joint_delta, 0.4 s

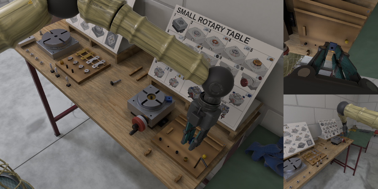R joints 107 9 -63 74 -130 75 -62, 654 -756 945, -25 4 -97, -14 -99 0, 20. Torso joints 655. Base. Camera 181 -946 1650, 53 45 -71, 65 -76 0

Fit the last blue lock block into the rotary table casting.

R520467486534503528553480 B500500500
